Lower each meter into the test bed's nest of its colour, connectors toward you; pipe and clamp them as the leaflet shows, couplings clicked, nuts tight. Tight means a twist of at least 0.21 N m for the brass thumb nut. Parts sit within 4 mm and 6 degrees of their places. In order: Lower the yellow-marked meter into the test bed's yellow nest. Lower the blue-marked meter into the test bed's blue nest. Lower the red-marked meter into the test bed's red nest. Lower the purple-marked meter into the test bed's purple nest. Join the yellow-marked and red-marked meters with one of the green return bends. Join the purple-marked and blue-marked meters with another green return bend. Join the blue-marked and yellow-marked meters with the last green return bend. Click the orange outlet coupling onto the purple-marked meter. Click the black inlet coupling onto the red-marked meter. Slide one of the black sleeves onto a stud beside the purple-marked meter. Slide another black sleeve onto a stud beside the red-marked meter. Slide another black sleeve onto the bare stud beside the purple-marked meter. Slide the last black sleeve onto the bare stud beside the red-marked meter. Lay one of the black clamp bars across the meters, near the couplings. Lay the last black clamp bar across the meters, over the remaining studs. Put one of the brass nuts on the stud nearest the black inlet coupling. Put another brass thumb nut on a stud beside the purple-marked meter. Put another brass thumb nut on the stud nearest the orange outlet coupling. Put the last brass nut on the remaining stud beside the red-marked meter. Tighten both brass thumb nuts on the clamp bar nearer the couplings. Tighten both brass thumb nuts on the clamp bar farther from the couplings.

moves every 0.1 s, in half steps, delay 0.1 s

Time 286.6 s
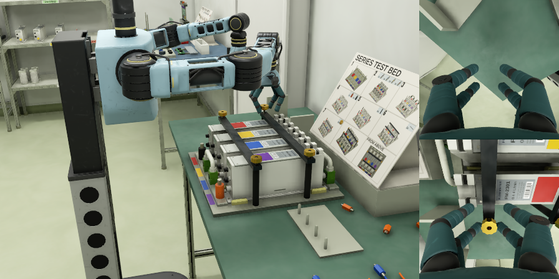C523 R543620607501600499402501478047t519468631i519531631m481520630r481480630e519568532 L525609672498600501450500414033t519525631i519475631m481475632r481525631e454570695

hold
R497508497
R497516499
R497516499
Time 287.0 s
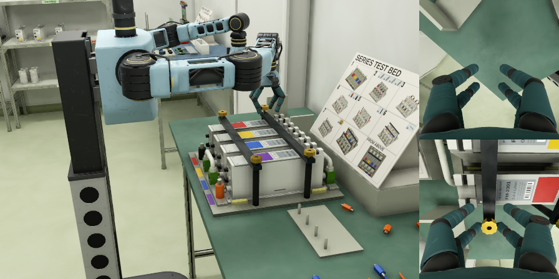C523 R543620607501600499402501478047t519468631i519531631m481520630r481480630e519569532 L525609672498600501450500414033t519525631i519475631m481475632r481525631e454570695

hold
hold
R499502496
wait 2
Rm500491498r500508498 L493500466499494498500t500504500i500496500m500496499r500504500
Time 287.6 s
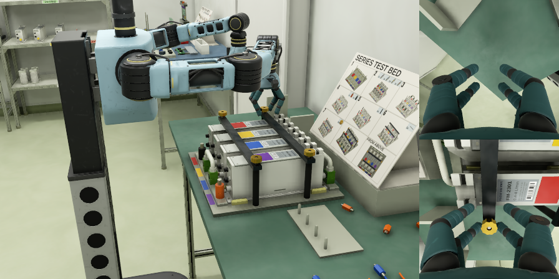C523 R543622608501600499402501478047t519468631i519531631m481520630r481480630e519569532 L525609672498600501450500414033t519525631i519475631m481475632r481525631e454570695

Rm500499500r500499500 L486500432499488498500
Rt500498500i500502500m500502500r500498500 L479500397499482496500t500504500m500496500r500504500
R497498493t500501500i500499500r500498500 L473500375496478495500m500498500
R494480474499498498500 L471502365496476495500
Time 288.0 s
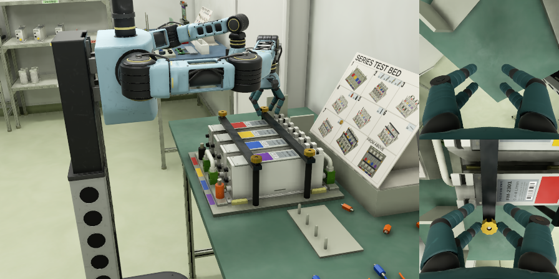C523 R543622608501600499402501478047t519468631i519531631m481521631r481479630e519569532 L524609665499600501454501411040t519528631i519472631m481472631r481528631e455571694

R488460449499494498500i500499500 L471502359496476495500
R483458412499488498500e513478413 L470502357496476495500e553506471
R478468378497484499500e510482382 L469500355496476495500e561500463
R475480355496480500500m500508500r500494500 L469500355496476495500
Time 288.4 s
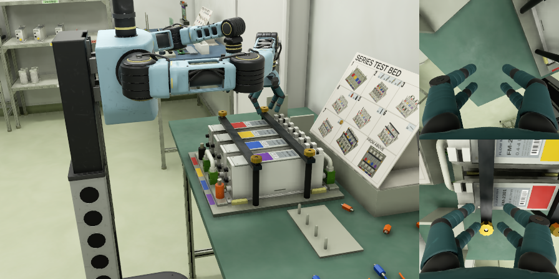C523 R541617600503600499403502475045t519469631i519531631m481522631r481477630e521567521 L519610641503600500467501406041t519529631i519471631m481471631r481529631e463572690

R474488345494478500500r500493500 L470500357496476495500
R475492344494478502500 L470500357496476495500
R474492345494478502500 L471502361496476495500
R474492345494478502500r500498501 L473510371498476494500
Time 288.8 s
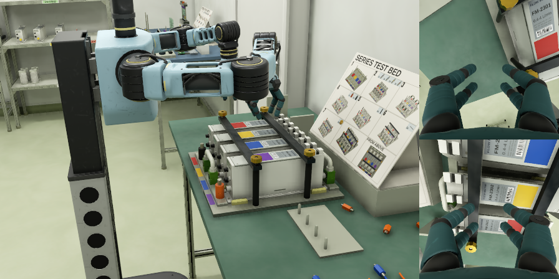C523 R538615576504600498407503464045t519469631i519531631m481529631r481471631e519567498 L515610619506600499480500402041t519529631i519471631m481471631r481529631e475572681

R473492343494478500500e445498365 L477522387498480494500
R474494345494478500500e431492368 L482540421
R474494345496478500500 L488554458
R474494345496476500500 L493546483497496499500
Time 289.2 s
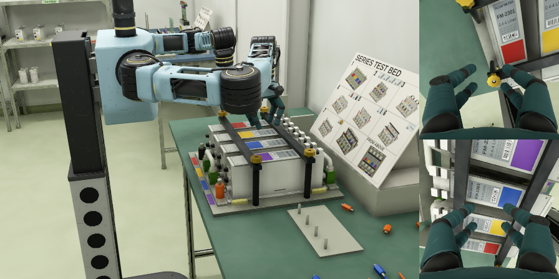C523 R534614552505600496412502453045t519469631i519531631m481530631r481470631e509566477 L512614603508600499490500401041t519529631i519471631m481471631r481529631e482575672

R474494347496476500500
R474494345493478498500 L498510501
R474496345493478498500
R475502353494480500500
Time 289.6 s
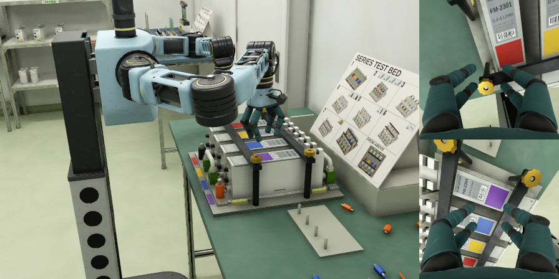C523 R530614528506600496418503443045t519469631i519531631m481530631r481470631e492567459 L512619602509600498491499400041t519529631i519471631m481471631r481529631e482577672

R477512371496482500500
R484534410496486500500
R490552446
R493548477
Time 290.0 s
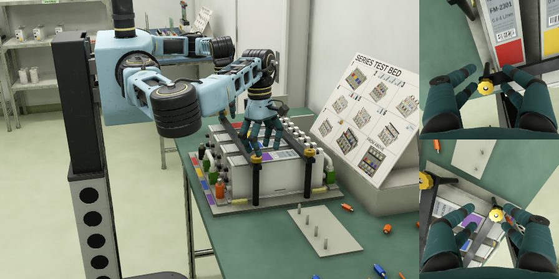C523 R528615510507600495423502436045t519469631i519531631m481530631r481470631e479567452 L511619602509600498491499400041t519529631i519471631m481471631r481529631e482577672

hold
hold
hold
hold
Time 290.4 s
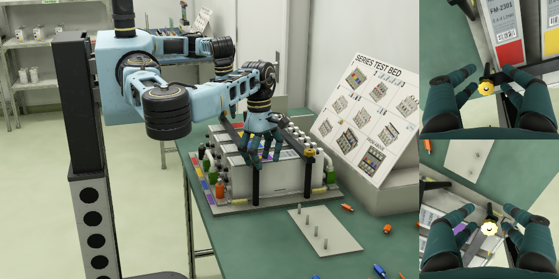C523 R527621507507600494424501435045t519469631i519531631m481530631r481470631e476568451 L512619602509600498491499400041t519529631i519471631m481471631r481529631e482577672

hold
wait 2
R497498503
R498498505 L497500503
hold
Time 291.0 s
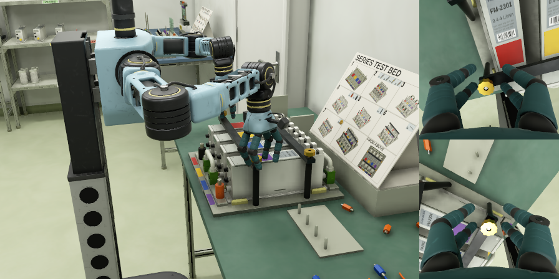C523 R527622507507600494424501435045t519469631i519531631m481530631r481470631e476568451 L512619602509600498491499400041t519529631i519471631m481471631r481529631e482577672

R498498505
hold
hold
hold
R496498501 L498498505
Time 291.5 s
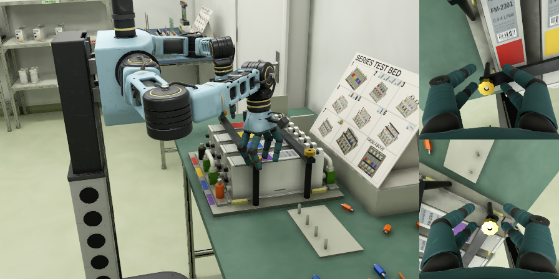C523 R527622507507600494424501435045t519469631i519531631m481530631r481470631e476568451 L512619602509600498491499400041t519529631i519471631m481471631r481529631e482577672

R496496500502500499500 L497496510
hold
hold
R496498501
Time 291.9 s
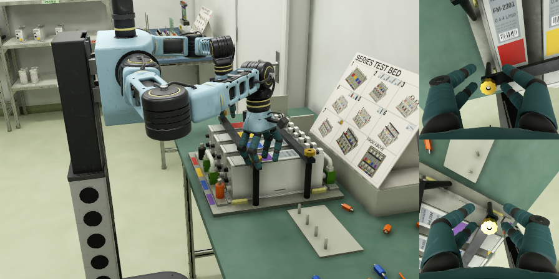C523 R527621507508600494424502435045t519469631i519531631m481530631r481470631e476568451 L511619603509600498491499400041t519529631i519471631m481471631r481529631e481577673

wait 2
R498498501498502501500t500512500i500488500m500489501r500513500 L497500503499504498500t500488500i500511500m500512500r500488500
R498498501498506501500 L497500503499506498500
R496498501498508501500t500513499i500488500m500489500r500513499 L497500503500508500500t500488500i500511500m500512500r500488500
R496498500500516500500t500508500i500488500m500488500 L498500501500514500500t500498500m500505500r500495500
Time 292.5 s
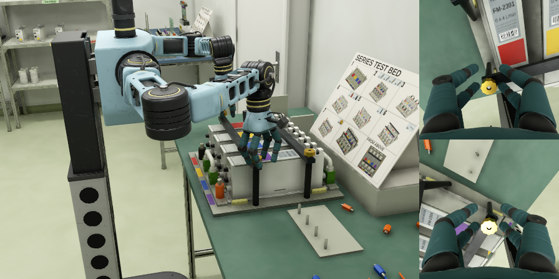C523 R527621507507600494423502436027t519479631i519522631m481522632r481479632e476568451 L511619603509600498489499401023t519519631i519479631m481479631r481521632e481577674

R490498497500552500500t500505500i500495500m500499499r500501499 L496500495500550500500t500499499i500503499m500505498r500494498e499494503
R485498495500594500500t500505500i500495500 L493500488500592500500t500496497i500508496m500512495r500487494
R480500497500628500500t500501499i500498499m500494498r500506498 L490500485498626501500t500490496i500514494m500519492r500480492
R478500498500644500500t500505498i500492497m500487496r500513496 L485500484498644501500i500513494r500480492
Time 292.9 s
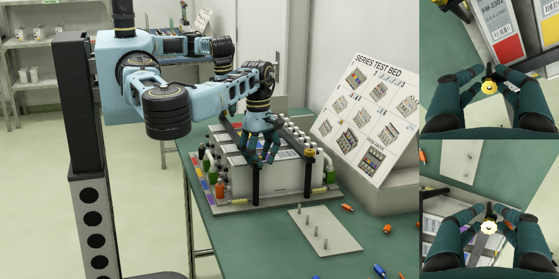C523 R526621507505600492408501461012t519486631i519514631m481521631r481478632e476567451 L512619601508600496461499408013t519515629i519486629m481480631r481521631e481576673

R475498503500650500500t500508496i500486493m500479493r500520493 L482500488498650501500t500495498i500508496
R477498507500654500500t500510495i500484492m500476491r500523491 L479500491500652500500i500503499e501494502
R478498511500654500500i500488494m500477491 L478498494500652500500i500501500
R480498514500654500500t500504498i500493497 L476498499500652500500
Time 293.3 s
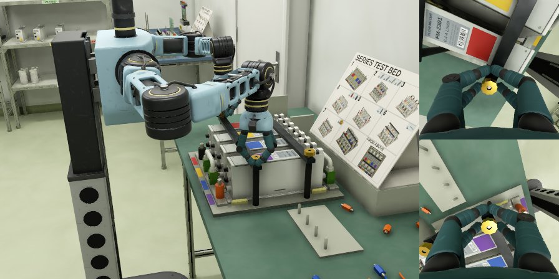C523 R525621507498600491408502539000t519492628i519504627m481520631r481480631e476568451 L510619598502600492407499463000t519509627i519495625m481480631r481520631e481576673

R483498517500654500500 L475498503498652501500
R486498520501654502500 L477498507498652501500
R491498521501654502500 L478498511498652501500
R496498523500654500500 L480498514500652500500e503494497
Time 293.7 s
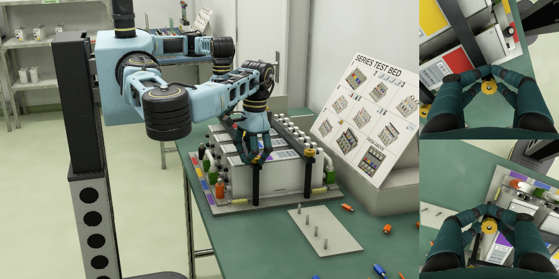C523 R524621509493600495457502590000t519492628i519504627m481520631r481480631e476568451 L506619596496600492406499533000t519509627i519495626m481480631r481520631e481576673

R502498523500656500500 L483500517500652500500e503492497
R506498521500656500500 L486500520502652499500
R510498520502656499500 L492500523502652499500
R513500516500654500500 L496500523500652500500
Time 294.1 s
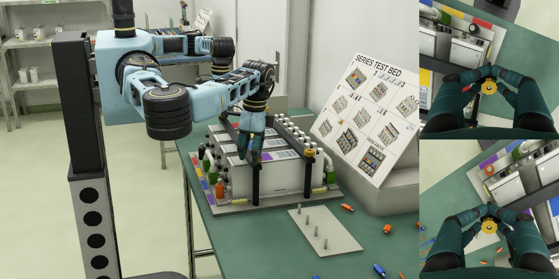C523 R525621510491600503547502588000t519492628i519504627m481520631r481480631e476568451 L502619599491600498469499595000t519509627i519495626m481480631r481520631e481575673

R516500513500654500500 L501500523501652502500
R518498508500654500500 L504498522501650502500
R519498505501654497500 L508498520502650499500e502488499
R519498499501654497500 L511500517502652499500e501488502
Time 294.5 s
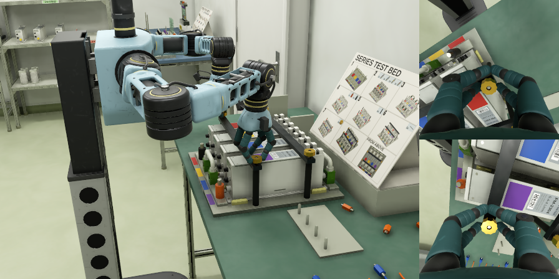C523 R526621511495600508593502536000t519492628i519504627m481520631r481480631e476568451 L501619602492600504538499592000t519509627i519495626m481480631r481519631e481575673

R517498495499654498500 L514500514501652497500e501484502
R518498491500656500500 L517500511500652500500
R515498488500656500500 L519498505500652500500
R513498484499656498500 L520498503500652500500
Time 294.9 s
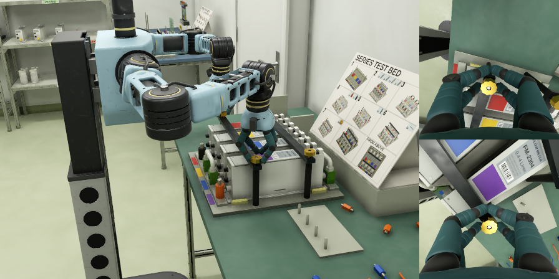C523 R528621510502600509590502455000t519492628i519504627m481520631r481480631e476568451 L503619606498600509593499536000t519509627i519495626m481480631r481520631e481573673

R508498482499654498500 L518498497499652498500
R505498481499654498500e503494501 L517500495499652498500
R500498478500654500500 L515500490499652498500
R496498480500646500500 L513500489499644498500
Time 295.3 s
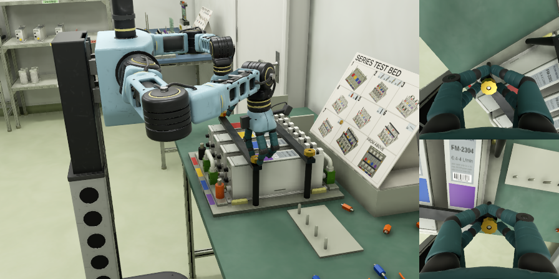C523 R528621509508600504527502404000t519492628i519504627m481520631r481480631e476568451 L507619607505600507590499456000t519509627i519495626m481480631r481519631e481573674

R496498484500608500500 L507498491499606498500
R496498491497564499500 L502498495499562498500
R497498497
hold
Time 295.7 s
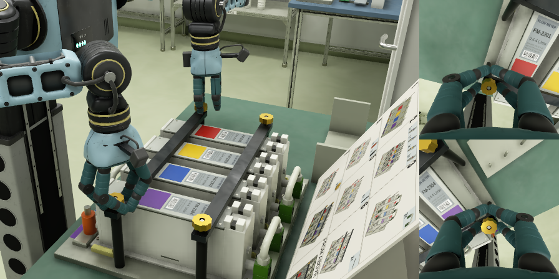C529 R467620412507600494420502440000t519492628i519504627m481519631r481480631e393566392 L504618505509600498493499400000t519509627i519495626m481480631r481520631e516571578

hold
hold
hold
R499498502500498500500 L499498504500498500500
R500498503500488500500t499500500i500498499m500483494r500517494 L499498504500488500500t500503501i500497501m500514495r500486495
